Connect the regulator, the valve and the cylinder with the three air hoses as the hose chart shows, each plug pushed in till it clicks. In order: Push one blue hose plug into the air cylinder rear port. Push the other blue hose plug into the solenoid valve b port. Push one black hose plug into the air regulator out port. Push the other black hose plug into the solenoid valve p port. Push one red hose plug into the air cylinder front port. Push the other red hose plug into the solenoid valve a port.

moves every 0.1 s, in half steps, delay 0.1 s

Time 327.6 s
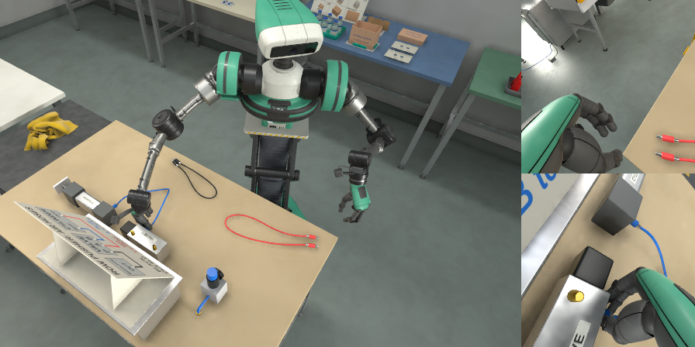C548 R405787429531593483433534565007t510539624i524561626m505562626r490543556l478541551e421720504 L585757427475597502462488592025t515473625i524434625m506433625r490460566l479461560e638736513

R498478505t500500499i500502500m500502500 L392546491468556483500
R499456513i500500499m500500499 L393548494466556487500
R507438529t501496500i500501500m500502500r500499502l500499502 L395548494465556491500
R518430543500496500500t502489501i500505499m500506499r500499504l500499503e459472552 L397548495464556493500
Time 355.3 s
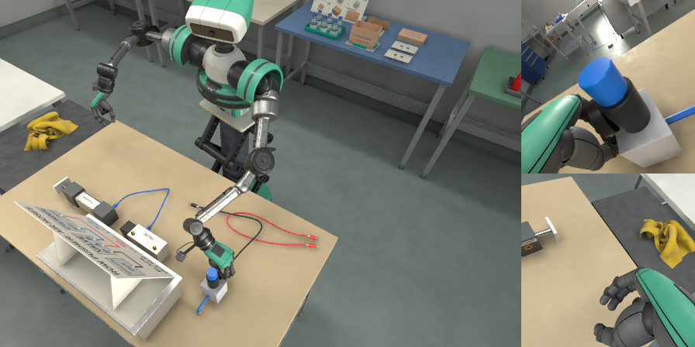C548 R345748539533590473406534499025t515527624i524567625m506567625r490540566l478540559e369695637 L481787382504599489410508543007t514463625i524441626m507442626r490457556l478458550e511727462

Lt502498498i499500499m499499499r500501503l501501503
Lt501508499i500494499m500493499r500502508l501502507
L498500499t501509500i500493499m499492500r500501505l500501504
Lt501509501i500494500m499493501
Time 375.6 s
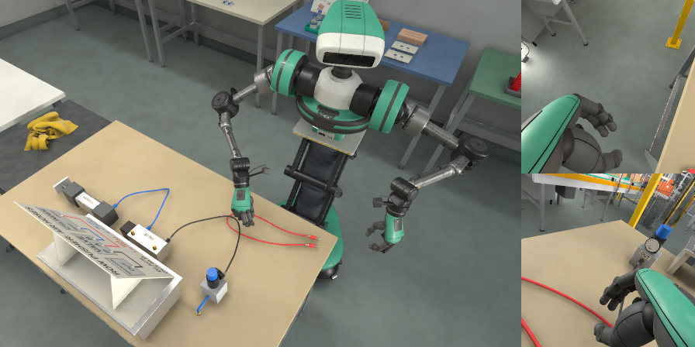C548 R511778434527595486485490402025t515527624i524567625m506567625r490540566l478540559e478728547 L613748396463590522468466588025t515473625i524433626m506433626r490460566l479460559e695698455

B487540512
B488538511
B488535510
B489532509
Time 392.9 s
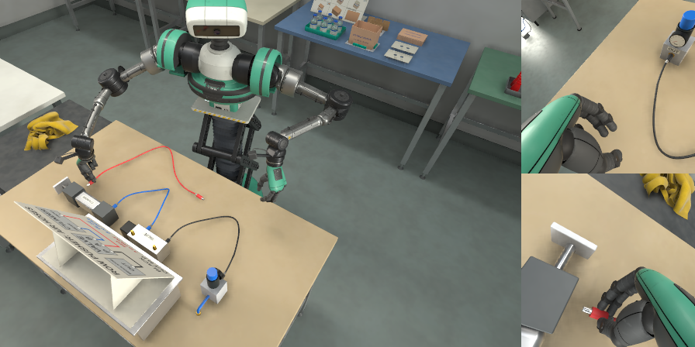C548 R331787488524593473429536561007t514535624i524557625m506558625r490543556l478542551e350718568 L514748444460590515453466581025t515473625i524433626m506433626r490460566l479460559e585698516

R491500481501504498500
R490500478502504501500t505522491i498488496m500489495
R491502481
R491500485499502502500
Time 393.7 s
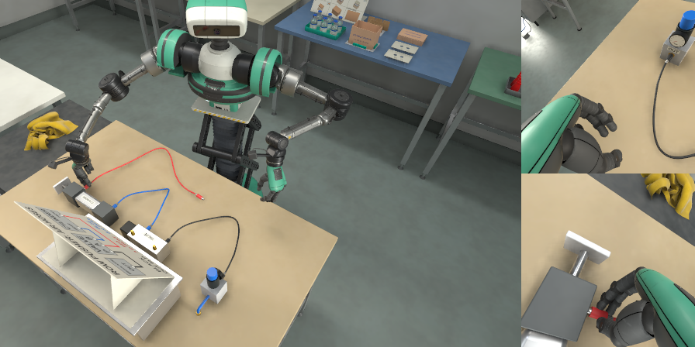C548 R328787482524593474431535564006t515536624i525557626m507557625r490543556l478542551e353719560 L514748444460590515453466582025t515473625i524433626m506433626r490460566l479460559e585698516

R494500489
hold
R494498489
hold
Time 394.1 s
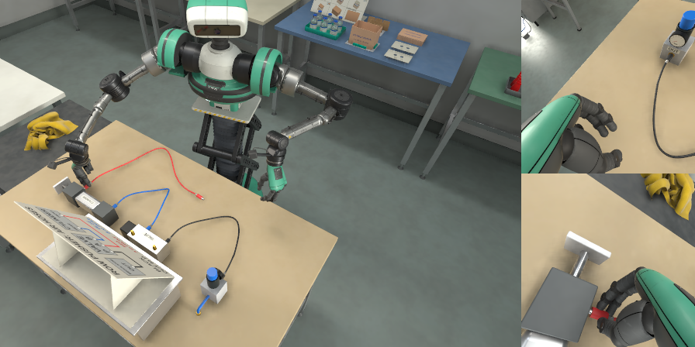C548 R328787482524594474432535564006t514536624i524557626m507558625r490543556l478542551e353719560 L515748444460590515453466582025t515473625i524433626m506433626r490460566l479460559e585698516

hold
R500498496
R504498502e491492509
R507500508
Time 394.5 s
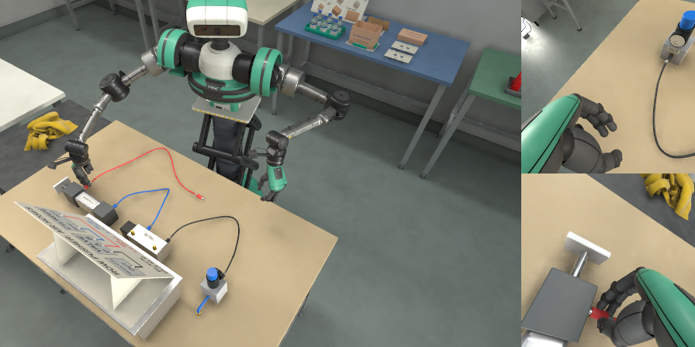C548 R328787482524594474431535564006t515536624i525557626m507558625r490543556l478542551e353718561 L515748444460590515453466582025t515473625i524433626m506433626r490460566l479460559e585698516

R512500517
R516500527
R517498525
R510498516
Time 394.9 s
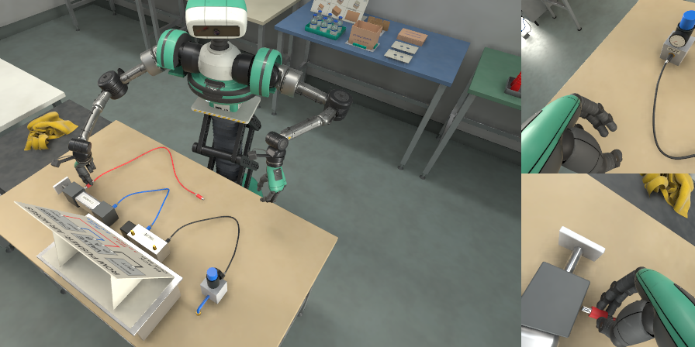C548 R331787486523593473431535563006t515536624i525557626m507557625r490543556l478542551e351718566 L514748444460590515453466581025t515473625i524433626m506433626r490460566l479460559e585698516

hold
R500500500501500498500
hold
hold
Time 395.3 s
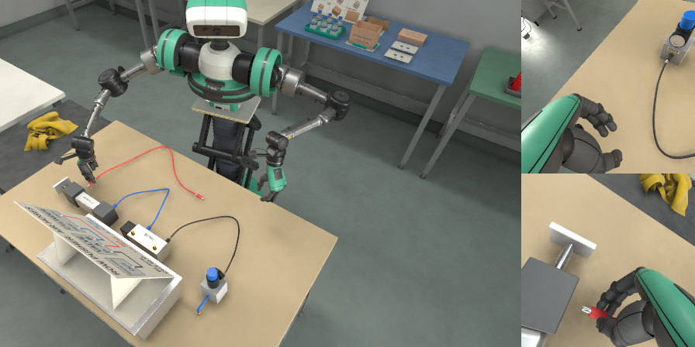C548 R331787487524593473432536564006t515536624i525557626m507557625r490543556l478542551e350717567 L514748444460590515453466581025t515473625i524433626m506433626r490460566l479460559e585698516

R496498494499500502500
R491498487
R488498483497500503500
R490496482
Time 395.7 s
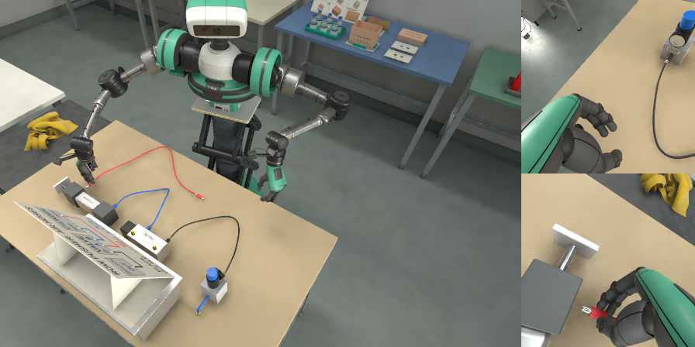C548 R330787485523593473431536563006t515536624i525557626m507557625r490543556l478542551e351718565 L514748444460590515453466582025t515473625i524433626m506433626r490460566l479460559e585698516

R491498485
R492498490499500502500
R493498492
R495500491
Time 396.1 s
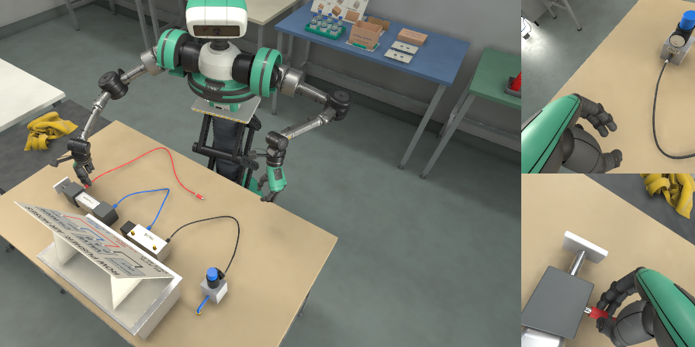C548 R328787482522593471431536563006t515536624i525557626m507557625r490543556l478542551e352718562 L514748444460590515453466582025t515473625i524433626m506433626r490460566l479460559e585698516

R496500494t505521492
R496500494
hold
hold
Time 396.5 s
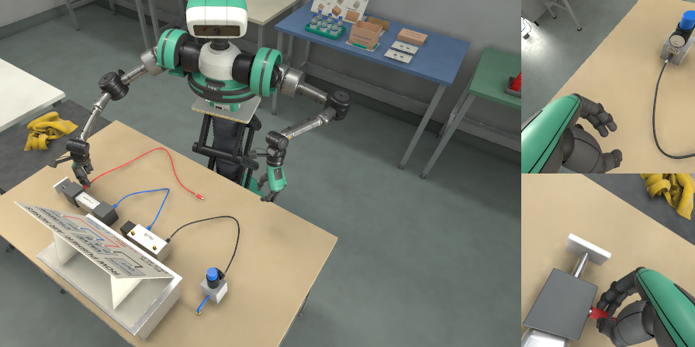C548 R328787481522593471431535563006t515536624i525557626m507558625r490543556l478542551e352718561 L515748444460590515453466582025t515473625i524433626m506433626r490460566l479460559e585698516

R498500490
R498502486
R497502483
R497502483
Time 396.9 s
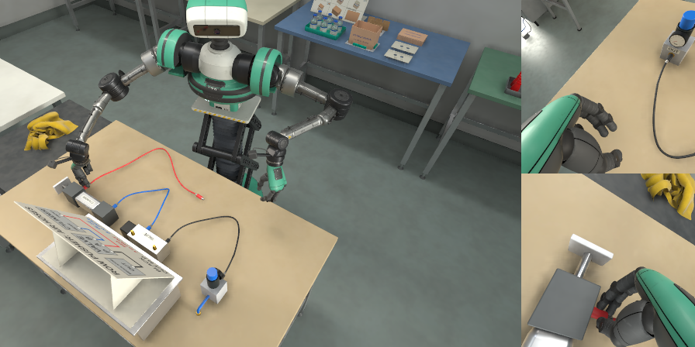C548 R327787480522593472431535563006t515536624i525557626m507557625r490543556l478542551e353719559 L515748444460590515453466582025t515473625i524433626m506433626r490460566l479460559e585698516

R497500481
R496500479
R495498476
R495498476t503521492m499490495
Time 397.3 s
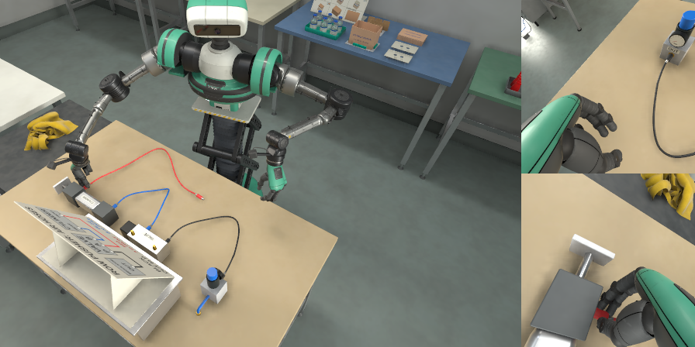C548 R327787480522594472431535564006t514536624i524557626m507558625r490543556l478542551e354719558 L515748445460590515453466582025t515473625i524433626m506433626r490460566l479460559e585698516

R495498476
R497498481
R500496480
R502496477
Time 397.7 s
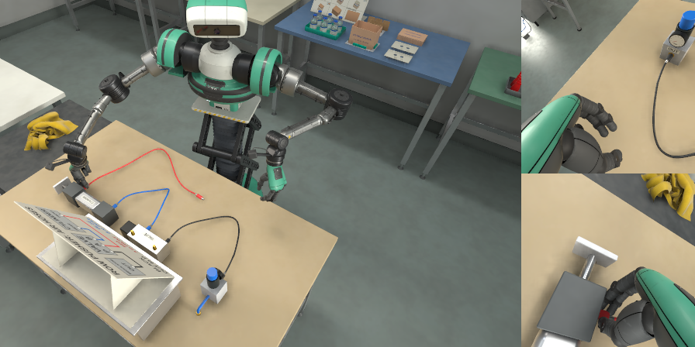C548 R326787479522594473431535564006t513537623i524558626m506559625r490543556l478542551e354719556 L515748445460590515453466582025t515473625i524433626m506433626r490460566l479460559e585698516

R502496477
R499494478
R496496479
R496498480
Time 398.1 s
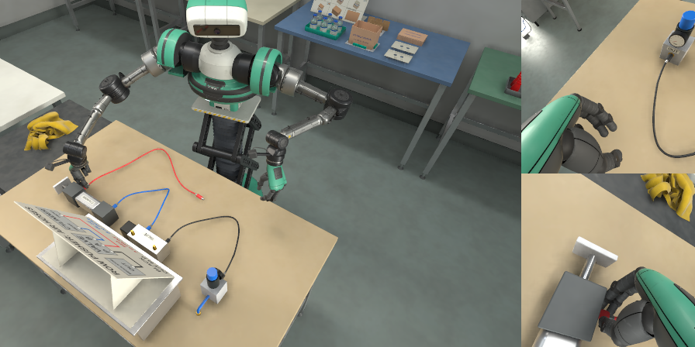C548 R326787478522594473431534564006t512538623i525558626m506560626r490543556l478542551e355718556 L515748445460590515453466582025t515473625i524433626m506433626r490460566l479460559e585698516

hold
hold
hold
R498500486
R500500491
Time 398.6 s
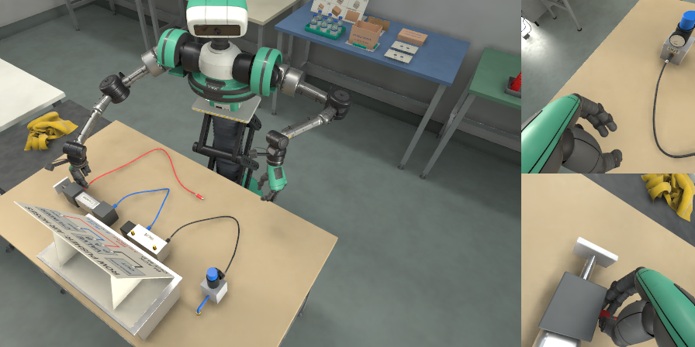C548 R326787478522594473431535564006t512538623i525558626m506560626r490543556l478542551e355719556 L515748445460590515453466582025t515473625i524433626m506433626r490460566l479460559e585698516

R500500496
R501500498t503515494i498490496m500491496
R501500498t501505498i499497499m500497499
Rt499500500i500501500m500501500
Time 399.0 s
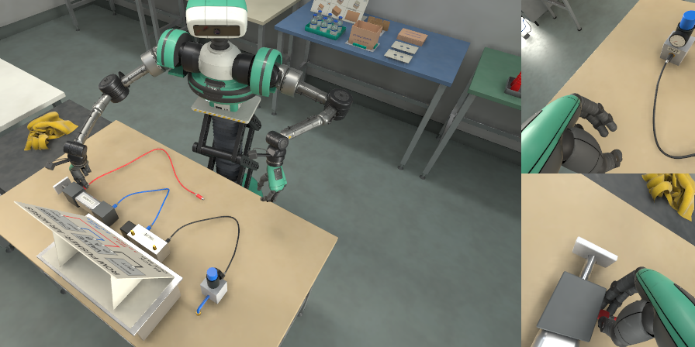C548 R326787479522593472431535563006t513537624i525558626m506559625r490543556l478542551e354719558 L515748444460590515453466581025t515473625i524433626m506433626r490460566l479460559e585698516

Rt499499500i500502500m500502500
Rt500499500i500502500m500502500
Rt500498500i500502500m500502500
Rt500494500i500506500m500505500r500499501l500499501
Rt501494500i499506499m500507499r500500503l500499504
